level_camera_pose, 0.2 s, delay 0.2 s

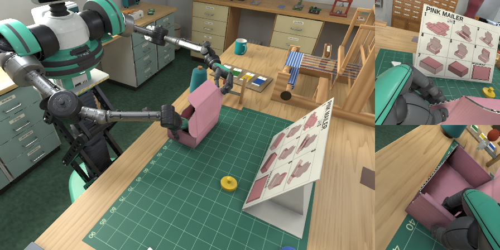R -22 705 760, 0 100 1, 43 0 90, 3, tips 16 50 122, 21 68 125, 4 67 125, -12 65 121, -28 88 110. L 163 568 933, -22 57 -80, -93 12 34, 5, tips 15 -36 125, 21 -55 126, 4 -58 125, -12 -59 122, -27 -61 110. Base. Camera 1615, 2 64 77, 100 -3 0
R494676440500600501543500590003t500500500i500500500m500500500r500500500l500500500 L541642483478557420407512534005t500500500i500500500m500500500r500500500l500500500 B500500500

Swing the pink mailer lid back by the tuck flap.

R494676440500600500543500590000t505536475i499477492m500494498r501492497 L541642483478557420407512534000t500491498i500506499m500506500r500507500l500510500
